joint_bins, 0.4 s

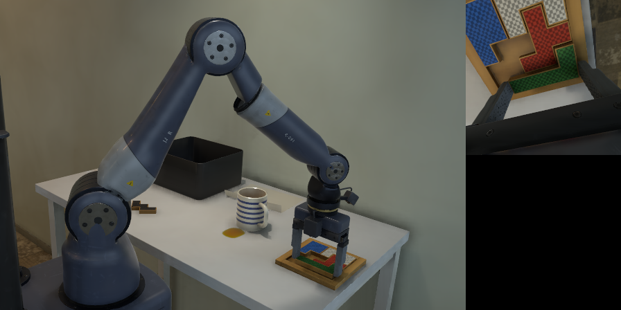R joints 36 39 89 0 52 -36, 427 -268 32, 0 0 -100, 0 -100 0, 95. Torso joints 531. Base. Camera -377 -680 534, 74 61 -29, 65 -76 5

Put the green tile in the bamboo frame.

128 129 128 128 126 128 211 128 128 128 128
